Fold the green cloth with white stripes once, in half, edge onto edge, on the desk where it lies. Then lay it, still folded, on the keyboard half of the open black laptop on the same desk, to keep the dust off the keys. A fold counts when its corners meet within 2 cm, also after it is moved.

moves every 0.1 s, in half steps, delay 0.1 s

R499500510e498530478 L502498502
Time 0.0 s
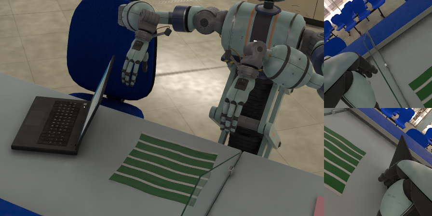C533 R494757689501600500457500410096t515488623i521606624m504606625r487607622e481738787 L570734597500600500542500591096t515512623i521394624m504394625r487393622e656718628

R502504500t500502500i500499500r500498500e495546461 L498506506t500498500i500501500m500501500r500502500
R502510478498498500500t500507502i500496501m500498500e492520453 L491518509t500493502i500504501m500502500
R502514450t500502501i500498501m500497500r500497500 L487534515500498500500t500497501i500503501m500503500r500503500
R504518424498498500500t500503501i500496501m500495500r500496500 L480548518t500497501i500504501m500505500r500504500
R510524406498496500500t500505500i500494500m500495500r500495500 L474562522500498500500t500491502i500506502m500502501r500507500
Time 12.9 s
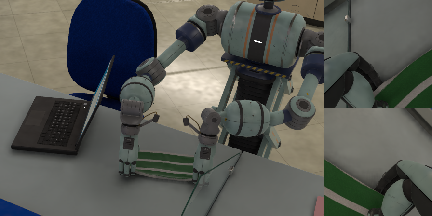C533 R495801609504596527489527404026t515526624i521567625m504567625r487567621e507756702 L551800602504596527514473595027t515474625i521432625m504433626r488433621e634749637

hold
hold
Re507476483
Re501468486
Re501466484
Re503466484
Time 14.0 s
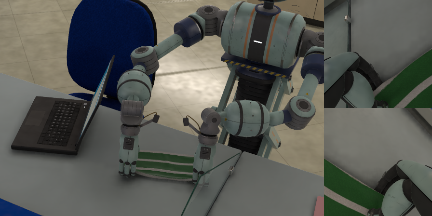C533 R495801609504596527489528404026t515526624i521568625m504568625r488568622e501744704 L551800602504596527514473595027t515474625i521432625m504433626r488432621e634749637

Re518476475
Re520478476
Re520476478
Re522478474
Re524482474
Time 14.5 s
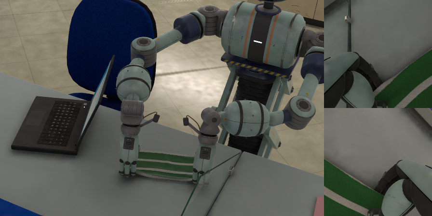C533 R495801609504596527489527404026t515526624i521568625m504568625r488568622e499735703 L551800602504596527514473595027t515474625i521432625m504433626r488432621e634749637

Re526482472
R504496504e528484472
Re528490472
R506496504500498502500e528492472
Re528490472
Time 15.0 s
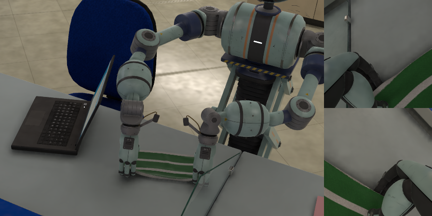C533 R495801609504596527489527404026t515526624i521568625m504568625r488568622e500726701 L551800602504596527514473595027t515474625i521432625m504433626r488432621e634750637

Re528494472 Le483496507
hold
hold
hold
hold
R502498506
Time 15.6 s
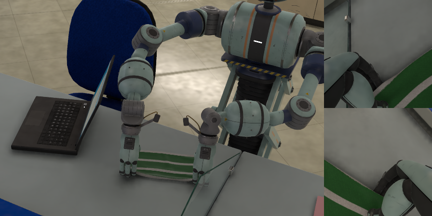C533 R495801609503596527490527404026t515526624i521568625m504568625r488568622e502721700 L551800602504596527514473595027t515474625i521432625m504433626r488432621e634749637

R502494504 L502494502
R502478498498500500500 L500478498498498500500
R500462494494500500500 L500462494496498500500
R500454494494502502500 L502450494494500502500
R502458498494508503500 L508448501492500501500
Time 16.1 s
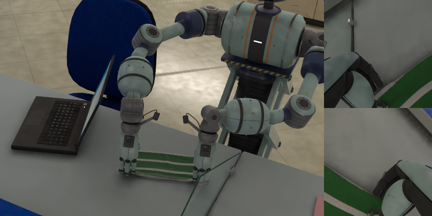C533 R495797607503597525490526404026t515526624i521568625m504568625r488568622e502720700 L551796601504597526513474596027t515474625i521432625m504433626r488432621e634747636

R505468508494518503500 L513446511490502503500
R507478519494530503500 L520446522488506503500
R506482523492534503500 L522446528488508503500
R508484523492534503500e496494506 L524448528488508503500e523484488
R508486525492534501500e496504506 L526448528488508501500e523480492
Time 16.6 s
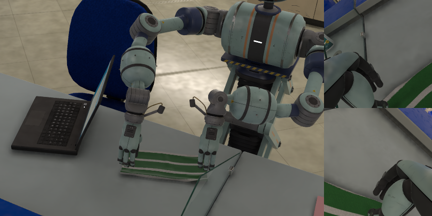C533 R495790609505598519470519406026t515526624i521568625m504568625r488568622e500710704 L554782603502599515518485597027t515474625i521432625m504433626r488432621e640743633

R508486525492534501500e496506502 L526448528488508501500e521482492
R508488523494534503500e498510498 L526450526488508503500e521482490
R508490521494534503500t500499500r500501500e500516494 L528452522488508503500e523486492
R509494519494534502500e503518490 L531458519490506501500
R507498517496532502500t500498500i500502500m500502500r500503500e505522486 L529464516492506501500
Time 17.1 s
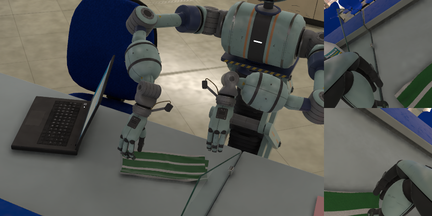C533 R497787614507599509442512420027t515526624i521568625m504568625r488568622e496707710 L561768609500600503525497597027t515474625i521432625m504433626r488432621e649737629

R505500516498532504500t500497500i500503500m500503500e512518479 L525468514492506501500
R507500515498534504500t500498500 L525472510494506502500
R507500513500536504500t500496500i500504500m500504500r500503500 L525474510494506503500
R505502512500536504500t500498500i500502500m500502500 L525476508494506503500
R507504513500534504500t500496500i500504500m500504500r500504500 L527476508494506502500
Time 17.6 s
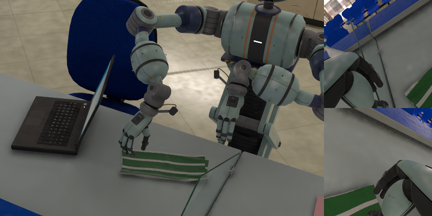C533 R498787617506600504419507442033t515523624i521571625m504571625r487571622e497707709 L568760612498600495531506595027t515474625i521432625m504433626r488432621e657734628

R505504512500534502500t500498500i500502500m500502500r500502500 L527476508494506502500
R505504510498534502500t500495500i500505500m500505500r500505500 L530476506494506503500
R507506511498534504500t500498500i500501500m500501500r500502500e529516464 L530476506494506503500
R507506511500534504500t500495500i500504500m500504500r500504500e533516461 L530476506492504501500
R505504510500534504500t500498500i500501500m500501500r500501500 L530476506492504501500
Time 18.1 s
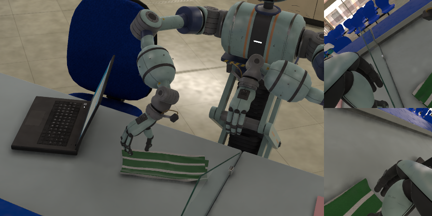C533 R499789619504600501404504472043t515518624i521576625m504576625r487577622e501708703 L576754613495599489536513593027t515474625i521432625m504433626r488432621e666733627

R505508512500534504500t500495500i500505500m500505500r500505500 L530478506494506502500
R505506512500534504500t500499500i500501500m500501500r500501500 L530478506494506502500
R505504510500532504500t500496500i500504500m500504500r500504500 L528478506494506503500
R505504510498528502500t500495500i500504500m500504500r500504500 L524480506494504503500
R503502508498516502500 L514488503
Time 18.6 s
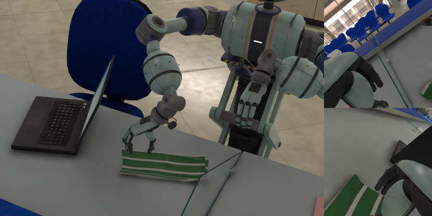C533 R500790621500600500400500504051t515514624i521580625m504580626r487580622e506710698 L584748614492598482540520589027t515474625i521432625m504433626r488432621e674731627

hold
Rr500501500
L502498504
R502498502 L500500504t500501500i500499500m500498500r500499500
L487512507502500498500t500503500i500497500m500496500r500497500
